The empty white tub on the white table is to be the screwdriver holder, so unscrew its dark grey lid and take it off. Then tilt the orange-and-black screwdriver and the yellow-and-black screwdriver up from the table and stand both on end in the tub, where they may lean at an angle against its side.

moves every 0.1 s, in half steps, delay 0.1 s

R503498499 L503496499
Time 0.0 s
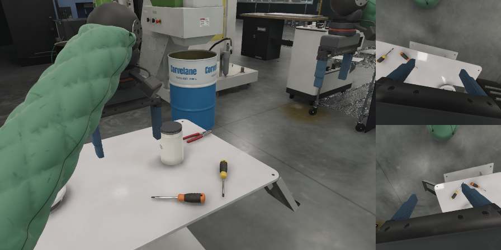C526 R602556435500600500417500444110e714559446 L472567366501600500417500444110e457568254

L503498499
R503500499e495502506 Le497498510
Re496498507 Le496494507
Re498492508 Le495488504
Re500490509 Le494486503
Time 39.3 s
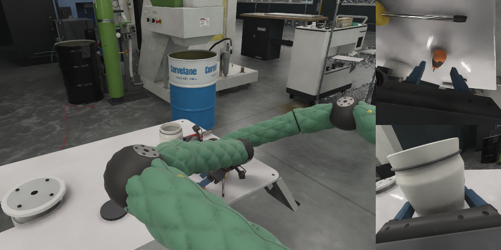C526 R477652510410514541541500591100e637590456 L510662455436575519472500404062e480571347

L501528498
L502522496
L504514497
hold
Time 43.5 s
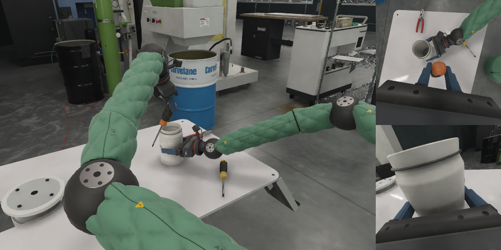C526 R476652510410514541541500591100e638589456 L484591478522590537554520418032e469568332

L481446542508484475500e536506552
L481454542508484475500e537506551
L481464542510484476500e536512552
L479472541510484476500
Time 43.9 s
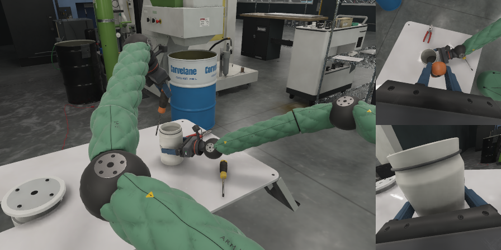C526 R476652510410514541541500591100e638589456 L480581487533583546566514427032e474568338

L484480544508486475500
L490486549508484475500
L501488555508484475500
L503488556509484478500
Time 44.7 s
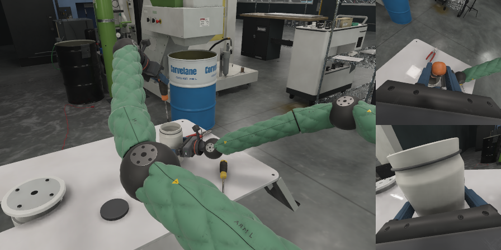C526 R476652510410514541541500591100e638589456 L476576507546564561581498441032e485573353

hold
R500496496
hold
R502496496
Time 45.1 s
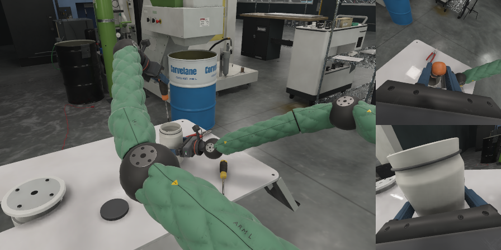C526 R476652510410514541541500591100e638589456 L476576507546564562581498442032e485573353

L505496496
hold
hold
hold
L505506496
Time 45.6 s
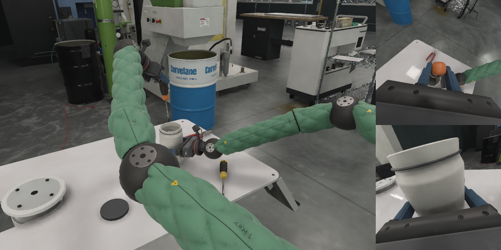C526 R476652510410514541541500591100e638589456 L477576507546564562581498442032e485573353

L503518495
L503536495501500498500e516524522
L505544496e514530521
L505552496503500499500e509538514
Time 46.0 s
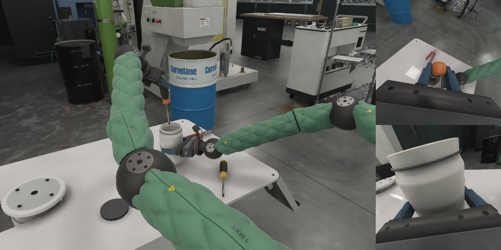C526 R476652510410514541541500591100e638589456 L477582506546563562581497442032e483576352

L505554496503500499500
L504550493503500499500
L506550492501500498500
L504552493501500498500
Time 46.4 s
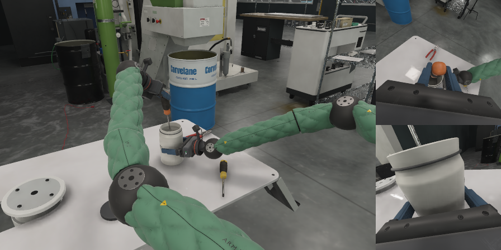C526 R476652510410514541541500591100e638589456 L477594506547562563581498442032e480583349

L505550496503500499500
L505552498503500499500
L504554500504500497500
R501496498 L504554497e517536520
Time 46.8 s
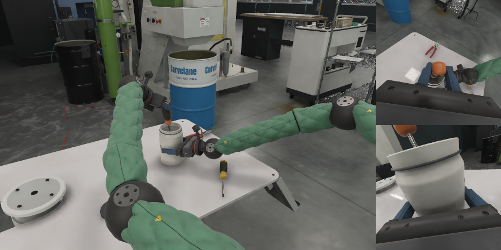C526 R476652510410514541541500591100e638589456 L478606506547561564581498442032e477591346

L505552496
L505548496503500499500
L505550496
L502544496
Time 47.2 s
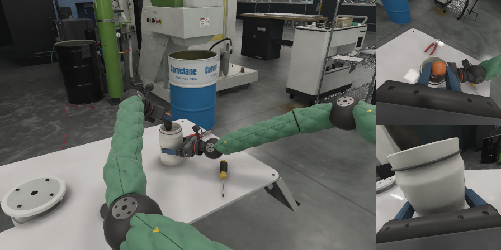C526 R476652510410514541541500591100e638589456 L478617505548559565581498442032e476598345

L503530499
L503514499
hold
hold
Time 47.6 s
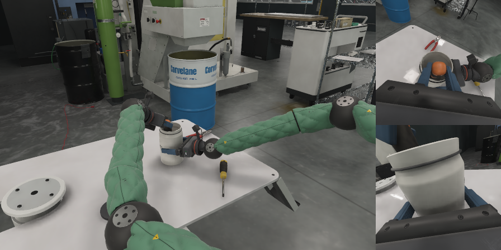C526 R476652510410514541541500591100e638589456 L478624505548559565581498441032e476603344

hold
hold
L503496499
L501500498
L499500497
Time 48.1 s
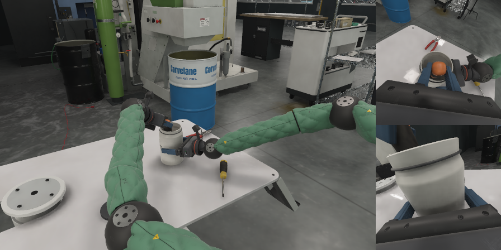C526 R476652510410514541541500591100e638589456 L478624505548559565581498441032e476603344

L500500496
L502498496
L502500496
hold
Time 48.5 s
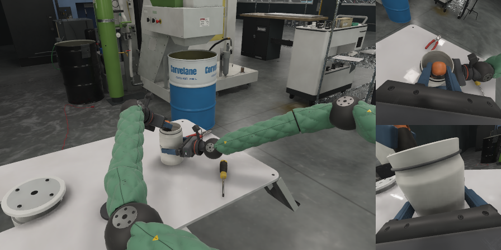C526 R476652510410514541541500591100e638589456 L477625505548559565581498441032e476603344

L501500498
hold
L503500499
L504498497
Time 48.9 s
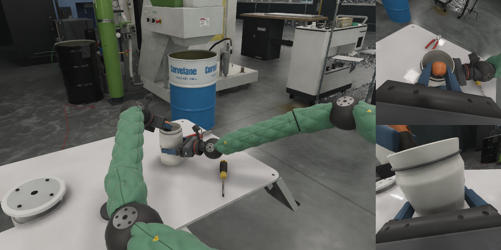C526 R476652510410514541541500591100e638589456 L477625505548559565581498441032e476604344

hold
L502498496
hold
R504496497 L504496497
hold
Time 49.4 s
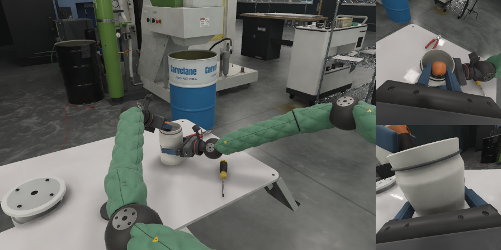C526 R476652510410514541541500591100e638589456 L477626505548559565581498442032e476604344

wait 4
L503496499500500500514
L503496499500500500512
hold
hold
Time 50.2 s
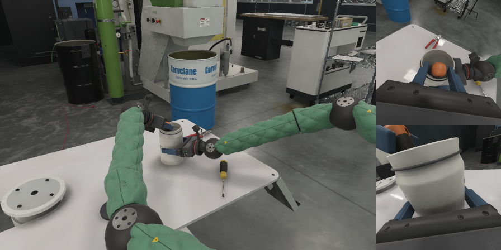C526 R476652510410514541541500591100e638590456 L477626505549559565581498441046e476604344

hold
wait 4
L500494496
L498490495
L497484489
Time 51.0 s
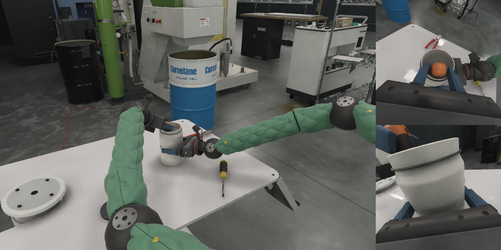C526 R477652510410514541541500591100e638589456 L477626505549559565581498441044e476604344

L494478486
L488472480
L485466477
L483468473
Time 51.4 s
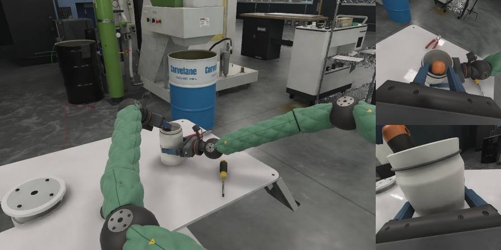C526 R477652510410514541541500591100e638589456 L475622502549559565581498441044e474603342

L484472469
L480472460
L470466449
L470460444e483490476
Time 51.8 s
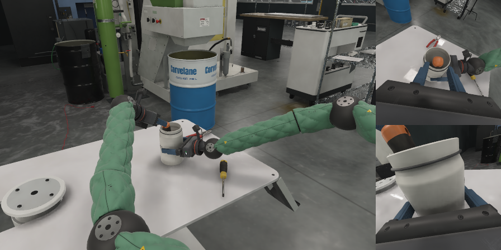C526 R477652510410514541541500591100e638589456 L471617496548559565581498442044e470601335

L469454443
L469452443500500500500
L469456443
L470456441
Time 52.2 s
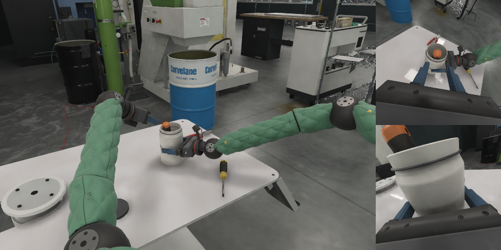C526 R477652510410514541541500591100e638590456 L464608484548559565581498442044e463598325

L468460440
L472466449e491492482
L484472462
L493480478
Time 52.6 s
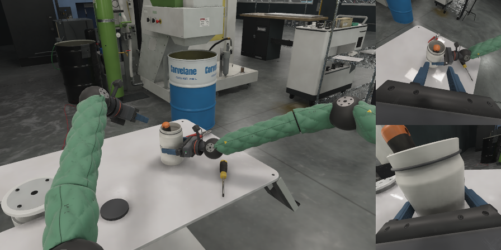C526 R477652510410514541541500591100e638590456 L457601472548559565581498442044e458596315

R503496499
L503496499
hold
R504496497
L504496497
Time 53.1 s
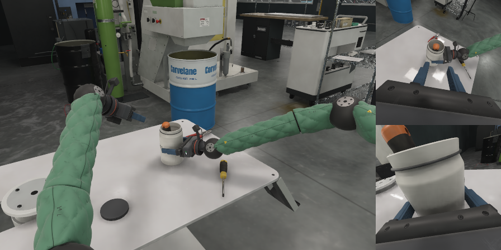C526 R477652510410514541541500591100e638590456 L456599470548559565581498442044e457595312

L504496497
hold
R504496497500500500514
hold
hold
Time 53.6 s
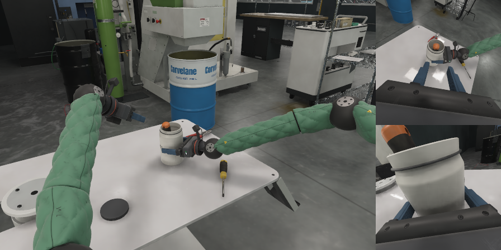C526 R477652510410514541541500591100e638590456 L456599469548559565581498442044e457595312

hold
hold
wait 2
R504494497 L503496499
R509494496
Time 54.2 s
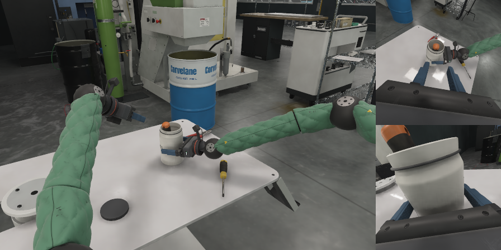C526 R477652510410514541541500591110e638589456 L456599470548559565581498442044e457595312

R521492490
R532492485
R543490482
R552488478
